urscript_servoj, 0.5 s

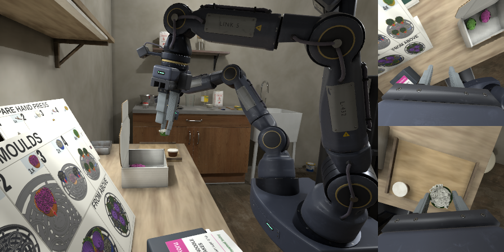R joints 33 27 -5 64 0 69 -63, 492 -537 98, 24 10 -97, 40 -92 0, 55. L joints -26 24 -2 66 -16 88 -7, 503 110 263, 15 -8 -99, -50 -87 0, 40. Torso joints 380. Base. Camera 515 718 346, -11 -98 -17, -99 11 3
servoj([0.5772, 0.4713, -0.0802, 1.1199, -0.0086, 1.2127, -1.0978]) # right
rq_move(127) # right
servoj([-0.4566, 0.4189, -0.0391, 1.1595, -0.2840, 1.5349, -0.1181]) # left
rq_move(162) # left
set_torso([0.380])
set_base([0.000, 0.000, 0.0000])

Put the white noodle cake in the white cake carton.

servoj([0.3740, 0.3510, -0.0887, 1.3116, -0.0978, 1.1373, -0.7982]) # right
rq_move(132) # right
